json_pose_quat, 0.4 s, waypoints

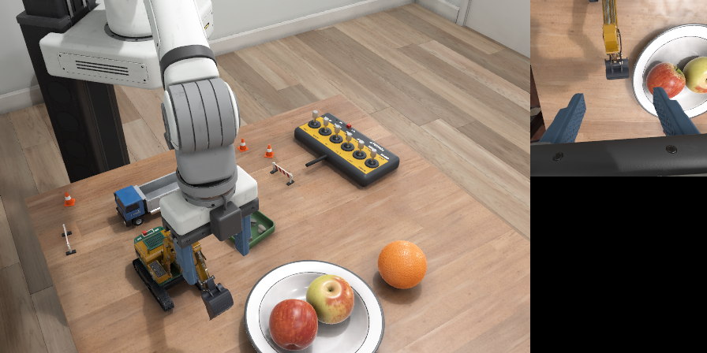R 449 -611 211, 2 -2 -100, 62 78 -1, 71. Camera 630 -1040 753, -19 73 -66, 97 26 0
{"arm": {"position": [0.449, -0.611, 0.211], "rotation": [0.013, 0.329, 0.944, -0.007], "gripper": 0.071}}

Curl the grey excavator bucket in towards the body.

{"arm": {"position": [0.447, -0.610, 0.233], "rotation": [0.041, 0.329, 0.943, -0.013], "gripper": 0.110}}
